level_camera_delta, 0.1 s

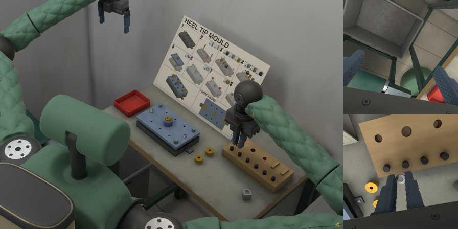R 292 1191 1220, 0 100 0, 69 0 -72, 14. L -163 1095 1756, 0 100 0, 84 0 -54, 110. Camera 1283, 4 66 75, 100 -6 0

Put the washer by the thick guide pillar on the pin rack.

R536500486500500500497 L500499500500500500500
